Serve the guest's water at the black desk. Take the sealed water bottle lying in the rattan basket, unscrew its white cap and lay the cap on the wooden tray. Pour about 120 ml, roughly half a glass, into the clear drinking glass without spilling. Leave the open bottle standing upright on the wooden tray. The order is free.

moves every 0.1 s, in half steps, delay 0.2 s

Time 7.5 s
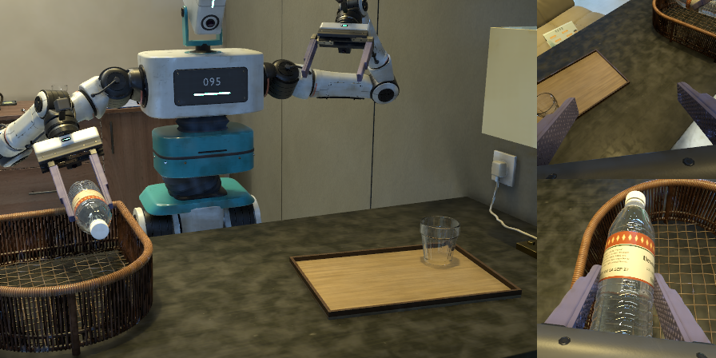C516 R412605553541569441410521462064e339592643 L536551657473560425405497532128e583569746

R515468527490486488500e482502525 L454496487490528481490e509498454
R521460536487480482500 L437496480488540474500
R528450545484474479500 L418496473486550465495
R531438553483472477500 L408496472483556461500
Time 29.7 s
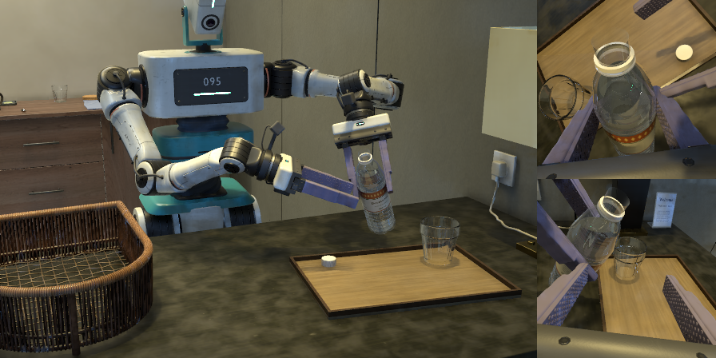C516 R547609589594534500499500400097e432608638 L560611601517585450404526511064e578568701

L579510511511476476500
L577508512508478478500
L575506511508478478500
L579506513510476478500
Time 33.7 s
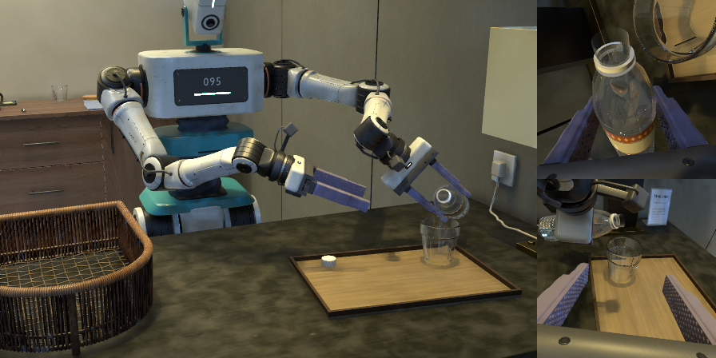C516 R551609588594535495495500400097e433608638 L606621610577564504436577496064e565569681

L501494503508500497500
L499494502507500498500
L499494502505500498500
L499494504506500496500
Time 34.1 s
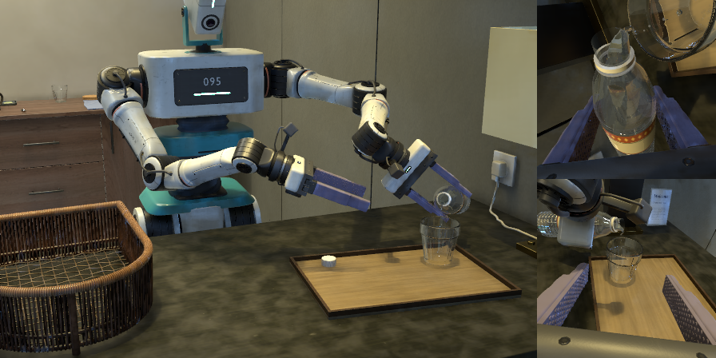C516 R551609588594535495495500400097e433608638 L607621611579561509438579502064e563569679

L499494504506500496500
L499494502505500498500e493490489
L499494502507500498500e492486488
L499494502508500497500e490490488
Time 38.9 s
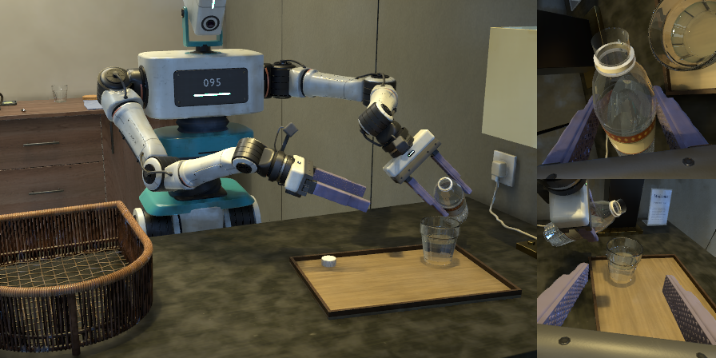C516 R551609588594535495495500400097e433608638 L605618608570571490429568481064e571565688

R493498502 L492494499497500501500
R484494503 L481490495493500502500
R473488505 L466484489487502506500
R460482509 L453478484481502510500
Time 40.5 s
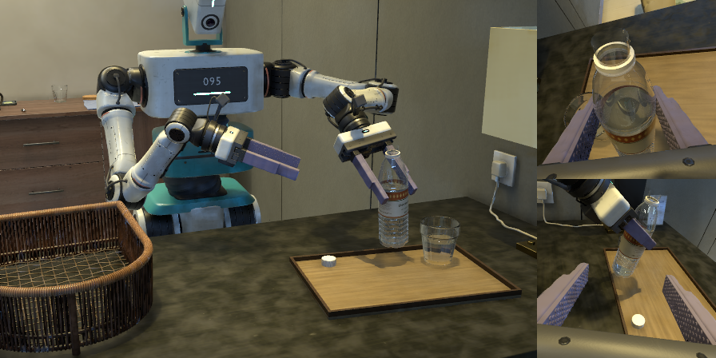C516 R513594596594535495495500400097e409620638 L566606580541563434411513456064e572570691

R493496502 L487518482490502503500
R497498501 L494522493496500500500
L499514497
L500508500
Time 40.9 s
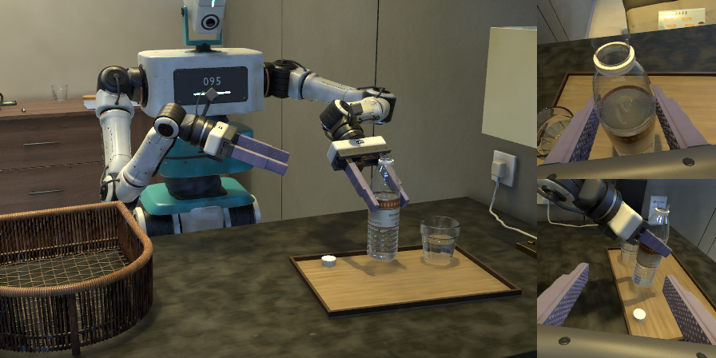C516 R508592597594535495495500400097e406620638 L561610572536556425410501457064e570576690

hold
L499500502
hold
hold
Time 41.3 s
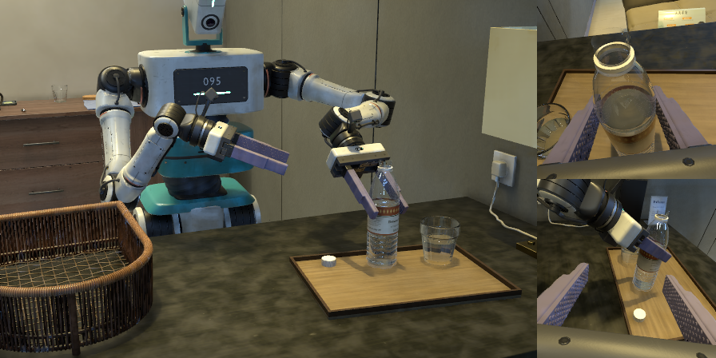C516 R508592597594535495495500400097e406620638 L561612572536556425410500456064e570577690

hold
hold
hold
hold
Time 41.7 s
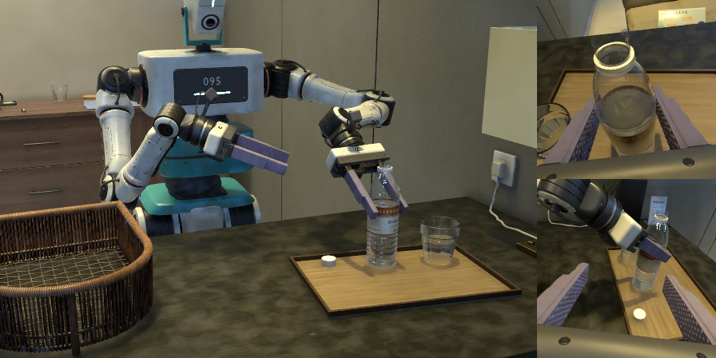C516 R508592597594535495495500400097e406620638 L561612572536556426410500456064e570577690

hold
L500500500
L500504500
L499506502
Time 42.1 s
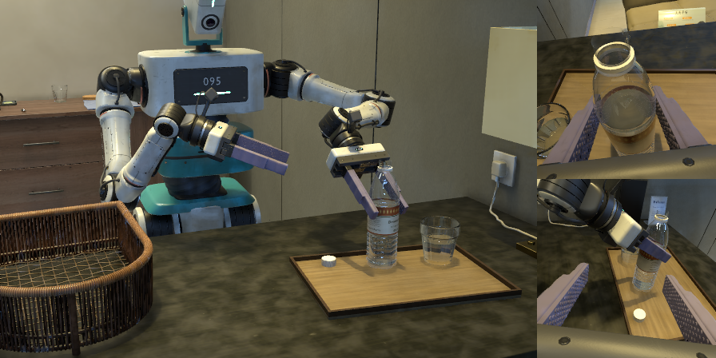C516 R508592597594535495495500400097e406620638 L561612572536556426410500456064e570577690

L499506502
L499506502
L500508500
L500508500
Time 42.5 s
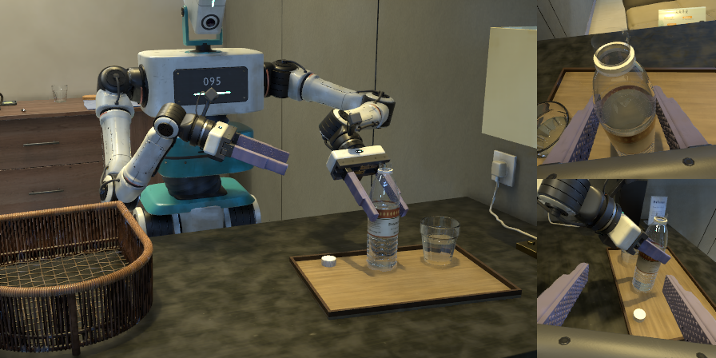C516 R508592597594535495495500400097e406620638 L561613572537556425410500456064e570578690

L500512500
L500514500
L500502500
hold
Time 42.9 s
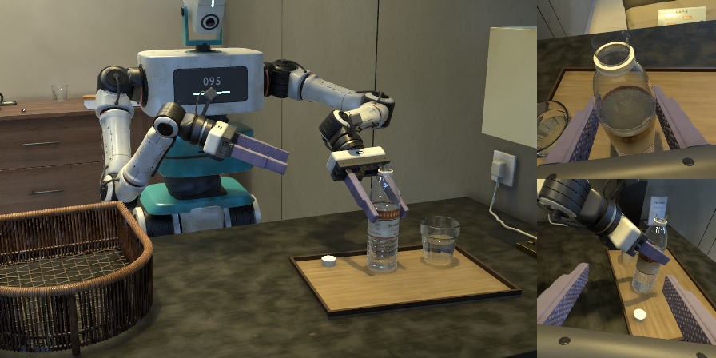C516 R508591597594535495495500400097e406620638 L561614572536556425410500456064e570578690

hold
hold
hold
hold
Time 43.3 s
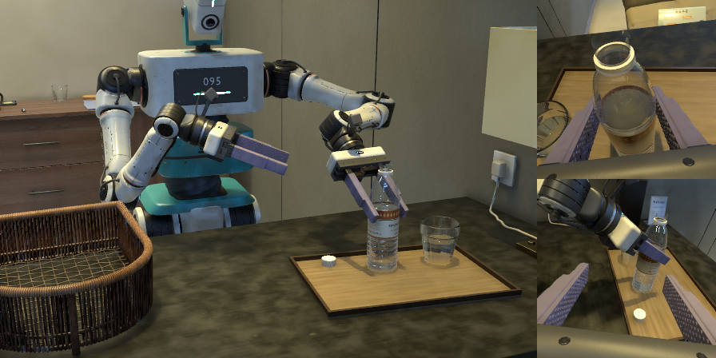C516 R508592597594535495495500400097e406620638 L561614572536556425410500456064e570578690

L500500500500500500537
hold
hold
hold
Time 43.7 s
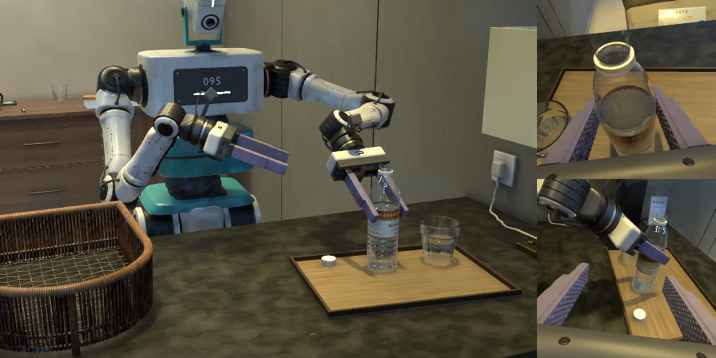C516 R508592597594535495495500400097e406620638 L561614572536556425410500456064e570578690

L498500499
hold
L499500504
L496496509
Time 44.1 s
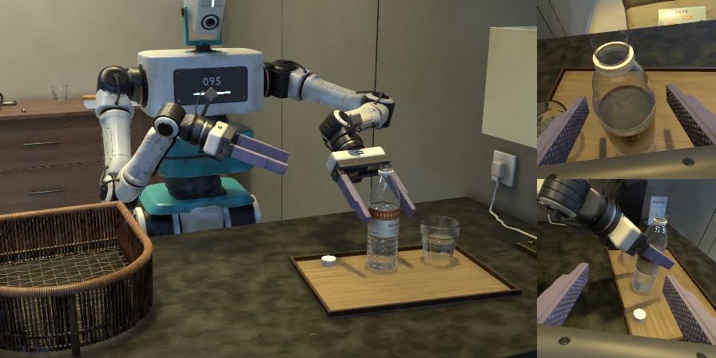C516 R508592597594535495495500400097e406620638 L561614572536556425410500456101e570578690

L493492519
L487488529
L481484540
L476478553
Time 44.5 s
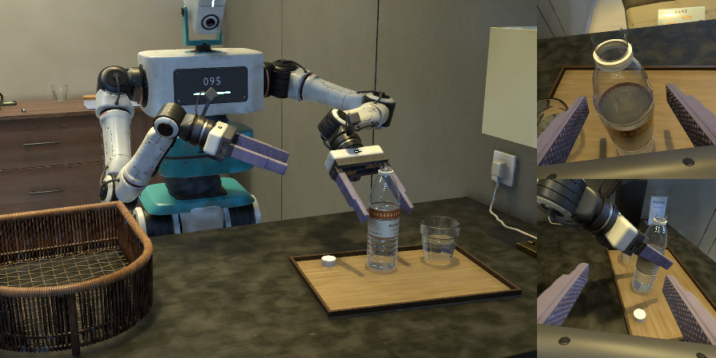C516 R508592597594535495495500400097e406620638 L560613574536556425410500456101e571578691

L473474560
L470470561
L471464560502502501515
L472456556e513474518
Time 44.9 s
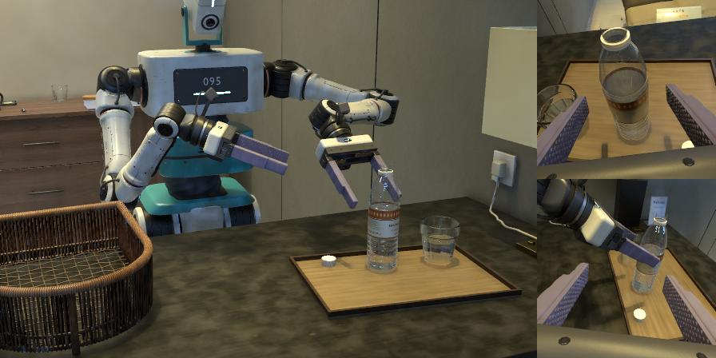C516 R508592597594535495495500400097e406620638 L554608587536555425410500456101e575577698

L477452549500500500528
L481454540
L487462529
L491472518
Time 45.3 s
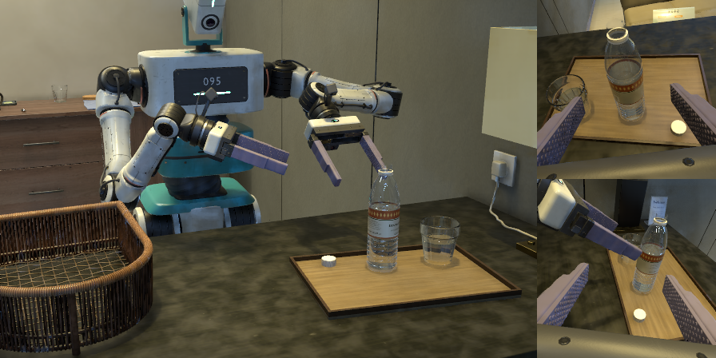C516 R508592597594535495495500400097e406620638 L549599598536555425410500457122e577573702

L494484511
L496492505
hold
hold
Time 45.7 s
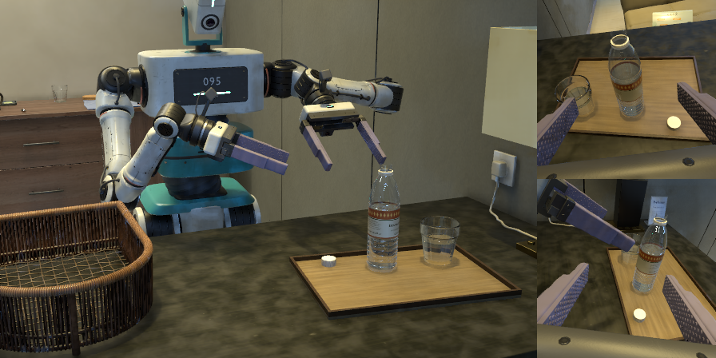C516 R508592597594535495495500400097e406620638 L547593603536556425410500457128e578571702

hold
hold
hold
L501502498
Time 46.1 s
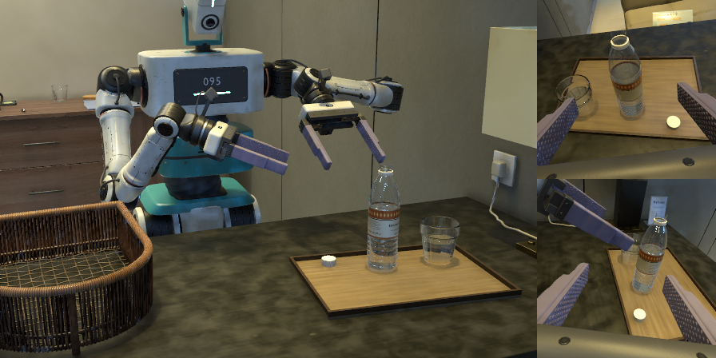C516 R508592597594535495495500400097e406620638 L547593603536556425410500457128e578570702

hold
hold
hold
hold
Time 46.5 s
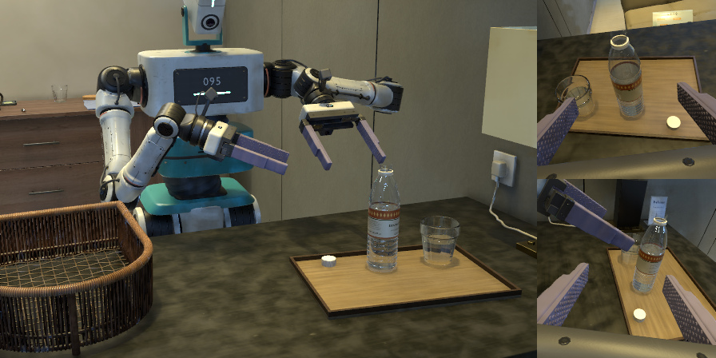C516 R508592597594535495495500400097e406620638 L547593603536556425410500457128e578571702

hold
hold
hold
hold
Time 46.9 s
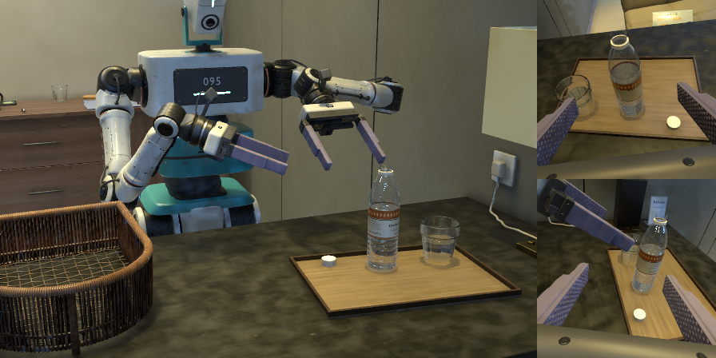C516 R508592597594535495495500400097e406620638 L547593603536556425410500457128e578571702

hold
hold
hold
hold
